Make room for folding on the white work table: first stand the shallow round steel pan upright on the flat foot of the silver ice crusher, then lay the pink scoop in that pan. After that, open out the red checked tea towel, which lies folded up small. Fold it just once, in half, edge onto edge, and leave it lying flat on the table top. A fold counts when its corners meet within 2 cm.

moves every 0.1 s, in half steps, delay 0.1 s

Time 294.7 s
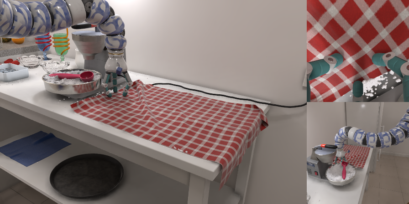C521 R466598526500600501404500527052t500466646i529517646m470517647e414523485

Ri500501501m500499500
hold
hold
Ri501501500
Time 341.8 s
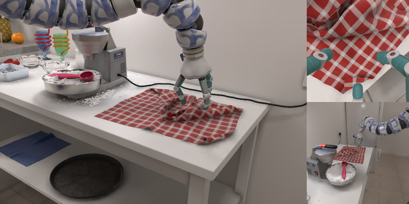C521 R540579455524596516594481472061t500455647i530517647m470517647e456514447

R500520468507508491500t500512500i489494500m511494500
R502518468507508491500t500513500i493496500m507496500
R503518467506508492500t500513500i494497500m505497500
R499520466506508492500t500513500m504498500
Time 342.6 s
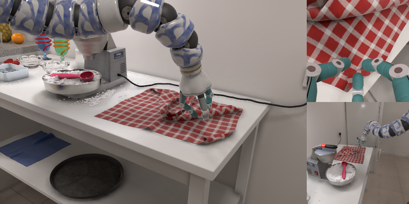C521 R540586445532592521590477464019t500480646i514508645m486508645e451520440

R500516470507508491500i502501501
R498512477
Rm499500501
hold
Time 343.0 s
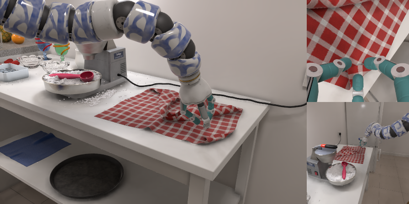C521 R541589441537590523588475460024t500480646i517510646m483510646e449523437

hold
hold
R498512501
R496526501
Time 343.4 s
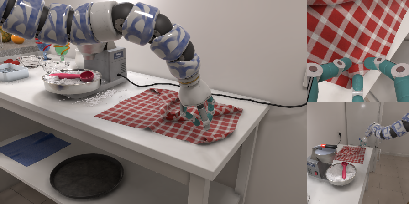C521 R541589441537590523588474459024t500480646i517510646m483510647e449523437

R496536501
R496534499
R496528499
R496524499
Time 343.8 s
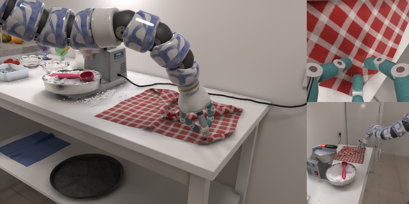C521 R541595441537590523588474459024t500480646i517510646m483510647e449526436

R496516501
hold
Rt500499501
hold
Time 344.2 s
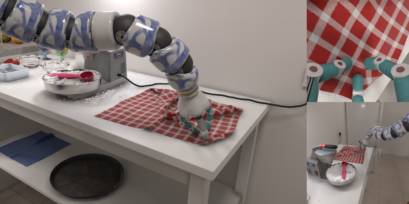C521 R541597441537590523588474459023t500482646i517510646m483510647e449526435

hold
R503500497t500485501i509506500m489506499
R507498495503500501500t500470500i520512500m476513499
R509498495t500458500i528516500m462521497
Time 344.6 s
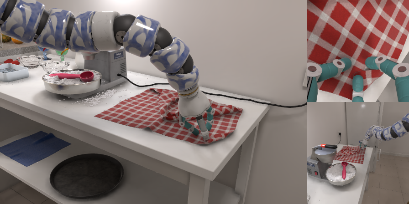C521 R542597441537590524588475459042t500473645i525515647m475515646e450526435

R507500495t500442495i532518500m453526494
R505504496t500447492i524514499m458524491
R503510497t500456491i514508499m468517490
R504512499500498500500t500469492m483509493
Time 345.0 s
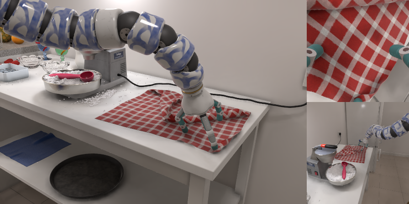C521 R543595440535590525588478459142t500417640i557533647m425544638e453525433

R504510499t500484496m493503498
R506508498t500495500m500499502
R505506496t500503502m504497504
R505506496t500520508i495497501m516490508
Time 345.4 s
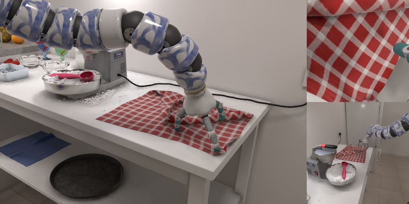C521 R544595439534591525589478459142t500408638i558534647m424544639e455525432

R507506495t500535509i481489501m532481509
R509508497t500549508i464479497m548471505
R511510496t500554501i455474488m555466494
R513510494500500494500t500539497i470483490m536477492
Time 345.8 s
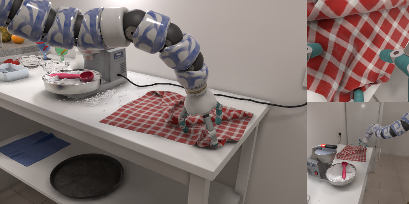C521 R545596439533591525589479459057t500454646i524514644m470518646e456525431

R511502494t500519496i489494495m515491494
R505494496t500504499i506503503m496502501
R503494497t500509500i501500504m499500502
R503494497t500506501i502501504m498501503
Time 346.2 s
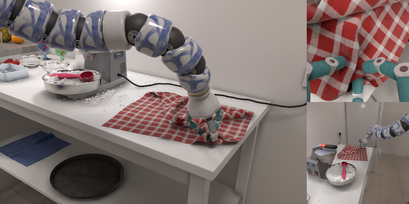C521 R547596438535590525588477459028t500473643i516509642m482510642e456525430

R505496496t500502501i502501502m498502502
R505496496t500500501i502501502m498502502
R505496496t500499502i502501502m497502502
R505496496502500499500i502501502
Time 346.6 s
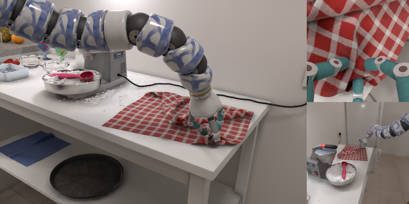C521 R548596438535590525588477459029t500476645i518510644m480512644e457525430

R505496496t500499501m498501501
R504496494
R504496494m499500501
R503496497
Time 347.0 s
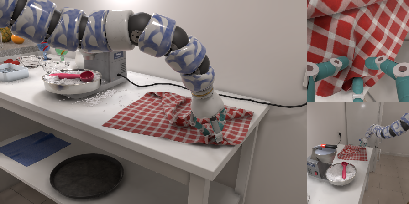C521 R549595437535590526588477459032t500475646i519511646m478513645e458525429

R505496496
R505496496
R505496496
R505496496
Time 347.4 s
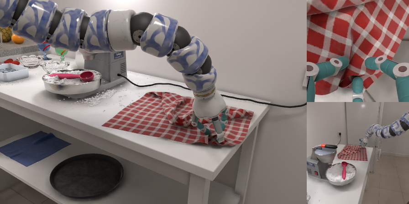C521 R551595436535590526588477459032t500475646i519511646m478512646e460525428

R505496496
Rm499501500
hold
hold
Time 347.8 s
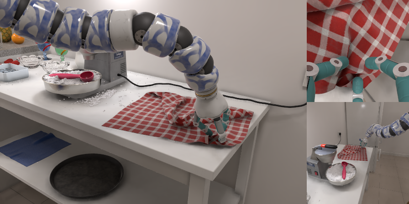C521 R551595436535590526588477459032t500475646i519511646m477513646e460525427

hold
hold
hold
hold
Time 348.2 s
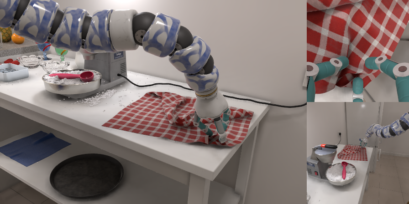C521 R551595436535590526588477459033t500475646i519511646m477513646e460525427

hold
R497498499501500502500
hold
hold
